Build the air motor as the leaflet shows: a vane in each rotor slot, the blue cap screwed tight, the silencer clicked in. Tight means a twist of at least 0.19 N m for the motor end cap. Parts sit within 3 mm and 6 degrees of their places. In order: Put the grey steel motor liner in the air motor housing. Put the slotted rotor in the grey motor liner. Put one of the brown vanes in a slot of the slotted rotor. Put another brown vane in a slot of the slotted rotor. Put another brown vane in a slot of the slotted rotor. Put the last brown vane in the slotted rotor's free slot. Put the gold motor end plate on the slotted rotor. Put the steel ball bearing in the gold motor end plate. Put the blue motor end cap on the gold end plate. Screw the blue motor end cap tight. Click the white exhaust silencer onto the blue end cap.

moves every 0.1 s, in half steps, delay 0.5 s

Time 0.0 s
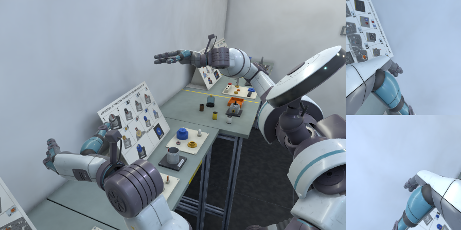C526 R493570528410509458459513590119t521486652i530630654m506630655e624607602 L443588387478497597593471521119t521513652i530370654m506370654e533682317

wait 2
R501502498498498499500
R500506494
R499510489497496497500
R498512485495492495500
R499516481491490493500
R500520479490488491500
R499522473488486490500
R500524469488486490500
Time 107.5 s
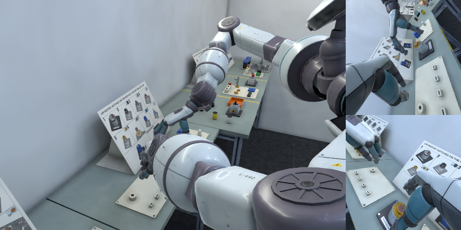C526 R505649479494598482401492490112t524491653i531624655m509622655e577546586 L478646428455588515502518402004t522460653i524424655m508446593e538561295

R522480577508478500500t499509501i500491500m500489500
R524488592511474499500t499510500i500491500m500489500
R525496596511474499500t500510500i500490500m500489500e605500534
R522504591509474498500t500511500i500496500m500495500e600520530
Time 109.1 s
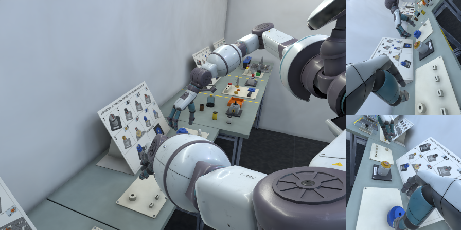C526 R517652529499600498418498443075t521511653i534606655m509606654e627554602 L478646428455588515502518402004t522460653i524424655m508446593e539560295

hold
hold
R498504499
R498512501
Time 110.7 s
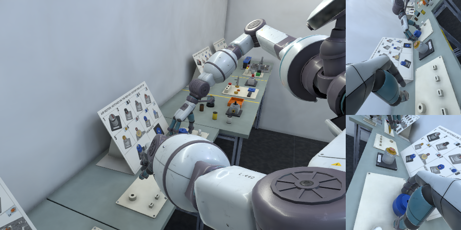C526 R518667532500600499419499441077t521509653i534607655m509607654e617549600 L478646428455588515502517402004t522460653i524424655m508446593e538560295

Rt500504500i500495500m500495500
Rt500504500i500495500m500495500
Rt500504500i500495500m500495500
Rt500504500i500495500m500495500
Rt500499500i500495500m500495500
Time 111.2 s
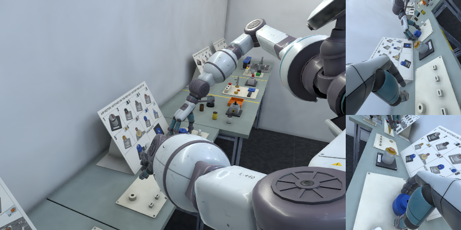C526 R518667532500600499419499441071t521512653i534604655m509604654e617549600 L478646428455588515502518402004t522460653i524424655m508446593e538560295

Ri500495500m500501500
Rt500504500i500499500m500499500
Rt501515498i500496499m500495498
Rt501524496i499492498m500490497
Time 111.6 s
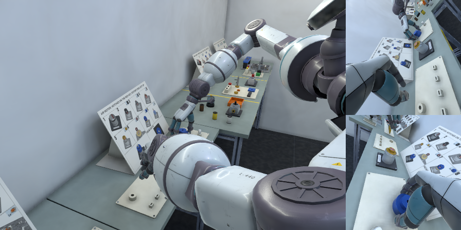C526 R518667532500600499419499441059t522517653i534597655m509597654e617549600 L478646428455588515502518402004t522460653i524424655m508446593e538560295

Rt501524496i499489498m500488497
Rt501524496i499488498m500487497
hold
hold
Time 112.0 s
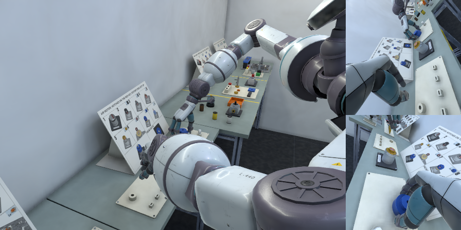C526 R518667532500600499419499441058t522516653i534593655m509596655e617549600 L478646428455588515502518402004t522460653i524424655m508446593e538560295

R500478500t502524496
R501456498500498500500
R498430485500494500500
R492418469500490500500e515492500
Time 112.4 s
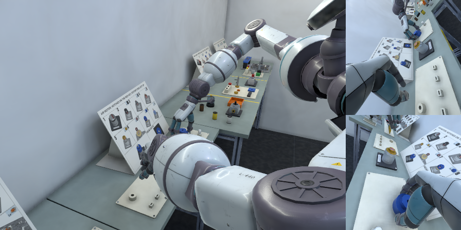C526 R518667532500600499419499441054t522520653i534593654m509595654e617549600 L478646428455588515502518402004t522460653i524424655m508446593e538560295

R486418446500484500500e477456492
R481430426500476500500e439428481
R474444408500470500500e409418470
R474464399501466498500
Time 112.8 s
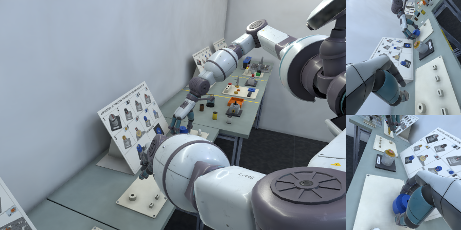C526 R517664532500600499419499441053t521520653i534593654m509595654e620550601 L478646428455588515502518402004t522460653i524424655m508446593e538560295

R475478395501466498500
R474486393498466499500
R476498394498466499500
R477508398498466499500
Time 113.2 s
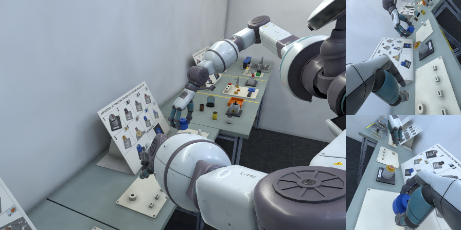C526 R516648524499600499425499434053t522520653i534593654m509595654e617542599 L478646428455588515502517402004t522460653i524424655m508446593e539560295

R481516414498470499500
R483524433498478499500
R491530458498486501500
R495530480
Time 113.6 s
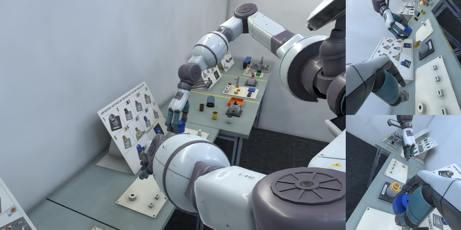C526 R510640500500600501446501416053t522520653i534593654m509595654e594530590 L478646428455588515502517402004t522460653i524424655m508446593e538560295

R499520496498498501500
hold
hold
R500500500
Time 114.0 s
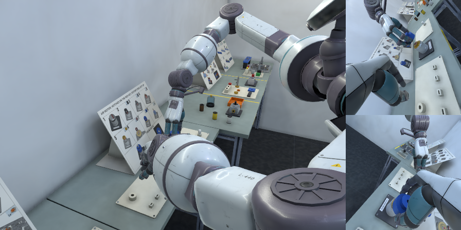C526 R506643482501600501465501406053t522520653i534593654m509595654e574531581 L478646428455588515502517402004t522460653i524424655m508446593e538561295

hold
hold
R500500500
R500504500
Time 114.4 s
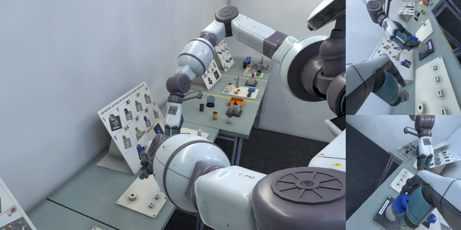C526 R506647479500600500468500405053t522520653i534593654m509595654e571534580 L478646428455588515502517402004t522460653i524424655m508446593e538560295

R500510500501500498500
R500512500
R498510499
R498510499
